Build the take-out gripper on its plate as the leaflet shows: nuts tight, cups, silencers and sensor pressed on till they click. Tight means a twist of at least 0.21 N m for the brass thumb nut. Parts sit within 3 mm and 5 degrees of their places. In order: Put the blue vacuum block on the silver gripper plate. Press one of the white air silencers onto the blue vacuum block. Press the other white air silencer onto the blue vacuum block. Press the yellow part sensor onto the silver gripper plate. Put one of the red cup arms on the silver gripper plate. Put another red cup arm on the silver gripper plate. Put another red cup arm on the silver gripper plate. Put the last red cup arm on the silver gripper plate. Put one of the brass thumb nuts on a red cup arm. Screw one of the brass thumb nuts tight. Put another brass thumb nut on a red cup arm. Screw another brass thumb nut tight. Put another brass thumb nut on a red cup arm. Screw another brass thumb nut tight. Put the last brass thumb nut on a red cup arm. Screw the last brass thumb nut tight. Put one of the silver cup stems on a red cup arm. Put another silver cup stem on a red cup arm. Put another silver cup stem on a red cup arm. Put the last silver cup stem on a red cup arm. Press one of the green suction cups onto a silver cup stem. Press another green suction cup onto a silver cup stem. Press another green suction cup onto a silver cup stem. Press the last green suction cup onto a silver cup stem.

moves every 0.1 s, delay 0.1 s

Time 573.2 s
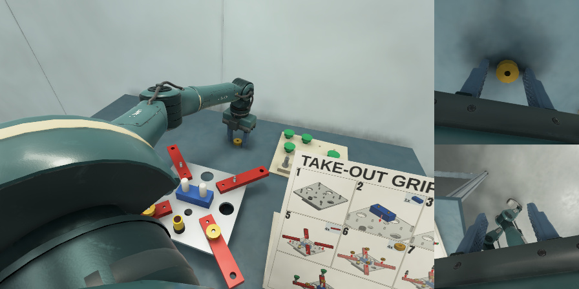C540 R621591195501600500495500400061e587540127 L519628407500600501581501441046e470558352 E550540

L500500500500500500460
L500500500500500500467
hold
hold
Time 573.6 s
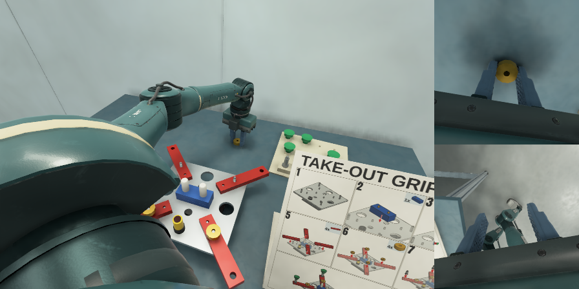C540 R621591195501600500495500400061e587540127 L519628407500600501581501441029e470558352 E550540

hold
L500495500
L500491499499499500500
L496487496499494499500
L492485491500488499500
L484484483500478500500
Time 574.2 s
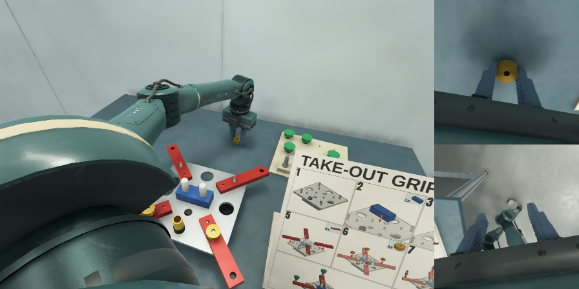C540 R621591195501600500495500400061e587540127 L518624406500600500585500447029e464556352 E550540

L476484476500469500500
L470484470499462500500
L466483465499457500500
L466483464499456500500
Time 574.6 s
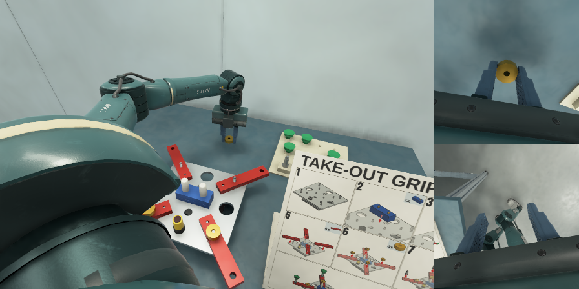C540 R621591195501600500495500400061e587540127 L507617395500600501600500494029e443551350 E550540

L466483465499455500500
L467483466499455500500
L467482466499454500500
L468482466498455500500
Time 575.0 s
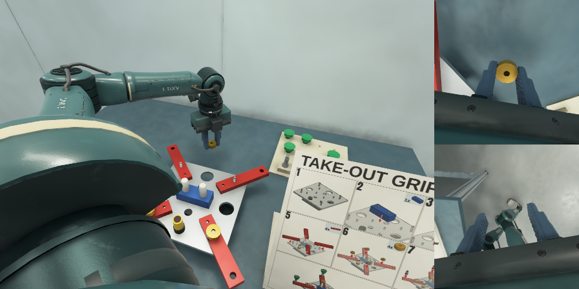C540 R621591195501600500495500400061e587540127 L492609379500600501581499559029e424542341 E550540

L468483467498456500500
L471486471499460500500e471482475
L474489475499466500500e476487476
L481492482499474500500e483489481
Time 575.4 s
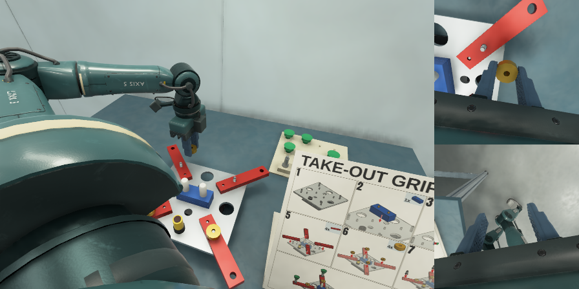C540 R621591195501600500495500400061e587540127 L478602366500600500530500595029e411533330 E550540

L487495488499483500500e489493487
L494502494500492501500e496497495
L498507499
L500507500
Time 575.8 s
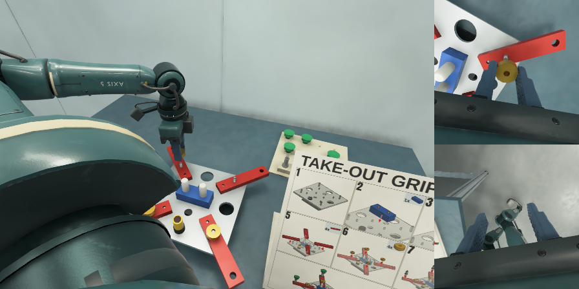C540 R621591195501600500495500400061e587540127 L473601361500600500509500600029e408532327 E550540

L501504500
L501502500
L500501500
hold
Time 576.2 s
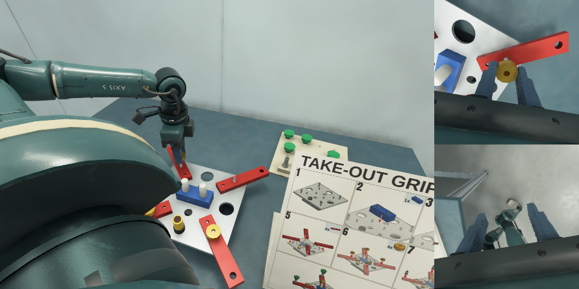C540 R621591195501600500495500400061e587540127 L473603361500600500509500600029e408532327 E550540

hold
hold
L500502500
L500504500
L499505500
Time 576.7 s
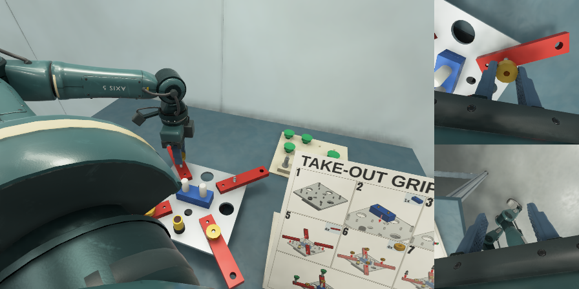C540 R621591195501600500495500400061e587540127 L473604361500600500509500600029e408532328 E550540

L499505500
L500504500
L500504500
L500505500
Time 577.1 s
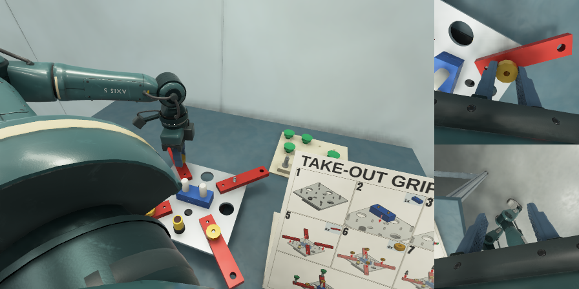C540 R621591195501600500495500400061e587540127 L473606361500600500509500600029e409532328 E550540

L500505499
L500505500
L501505500
L500504500
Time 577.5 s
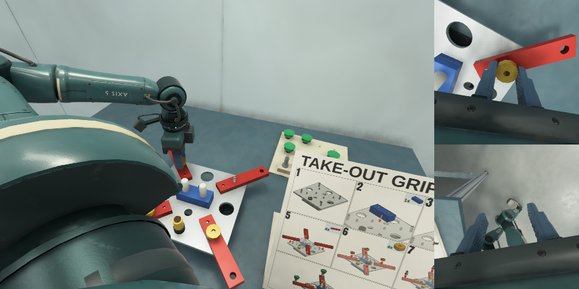C540 R621591195501600500495500400061e587540127 L473609361500600500509500600029e409532328 E550540

L500504500
hold
L500500500
hold
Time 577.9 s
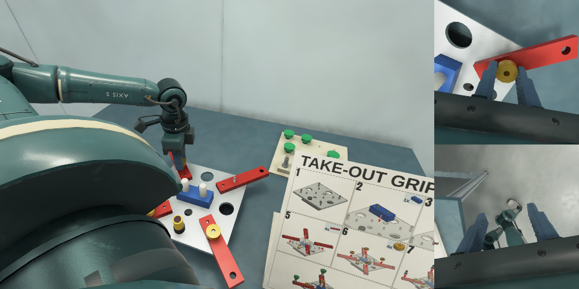C540 R621591195501600500495500400061e587540127 L473609361500600500509500600029e409532328 E550540

hold
hold
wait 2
L500500501500523500500
L500500501500546500500
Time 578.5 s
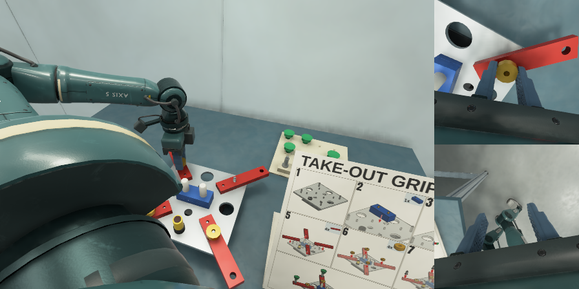C540 R621591195501600500495500400061e587540127 L473609361500600499523501597029e409532328 E550540

L500500501500553499500
L500500501500554499500
L500500501500554500500
L500500501500554500500
